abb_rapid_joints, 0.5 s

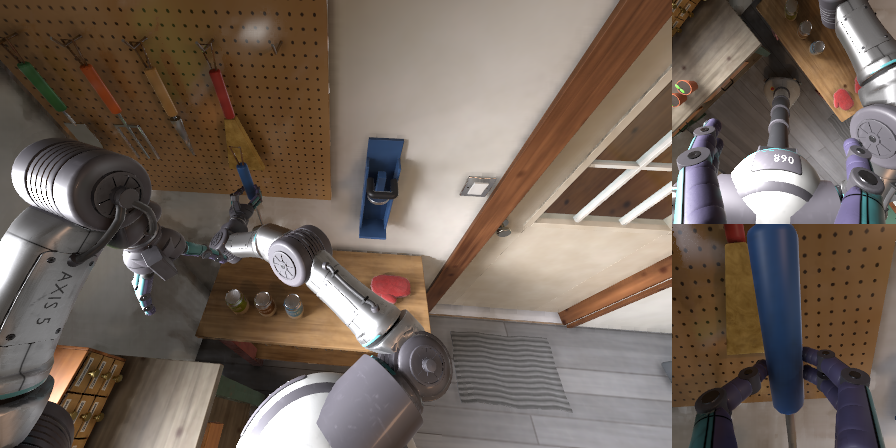R joints 106 -4 24 55 52 76 36, 556 -198 1375, 71 -70 1, -70 -71 0, 20, tips 0 -15 95, 8 16 96, -8 16 96. L joints 142 1 84 54 138 115 -28, 277 -1 1563, 0 0 -100, 0 -100 0, 83, tips 0 50 96, 8 -49 97, -8 -49 97. Torso joints 656. Camera 37 -48 1887, 45 -39 -80, -65 -76 0
T_ROB_R: MoveAbsJ [106.2,-4.1,24.3,55.5,52.0,75.6,36.2], vmax, fine, tool0;
T_ROB_R: g_MoveTo 19.6;
T_ROB_R: Set_thumb [0.0,-14.9,94.8];
T_ROB_R: Set_index [7.6,16.0,96.4];
T_ROB_R: Set_middle [-7.6,16.0,96.4];
T_ROB_L: MoveAbsJ [142.0,0.5,84.3,54.0,137.5,114.8,-28.1], vmax, fine, tool0;
T_ROB_L: g_MoveTo 83.2;
T_ROB_L: Set_thumb [0.0,50.0,96.0];
T_ROB_L: Set_index [7.6,-49.3,96.7];
T_ROB_L: Set_middle [-7.6,-49.3,96.7];
Set_torso [656.0];

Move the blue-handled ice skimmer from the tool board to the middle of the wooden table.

T_ROB_R: MoveAbsJ [105.9,-4.2,23.9,55.2,52.1,75.5,36.5], vmax, fine, tool0;
T_ROB_R: g_MoveTo 4.5;
T_ROB_R: Set_thumb [0.0,11.2,79.7];
T_ROB_R: Set_index [7.6,-8.0,85.4];
T_ROB_R: Set_middle [-7.6,-8.0,85.3];
T_ROB_L: MoveAbsJ [141.9,1.1,84.1,55.5,137.7,113.9,-27.6], vmax, fine, tool0;
Set_torso [604.7];
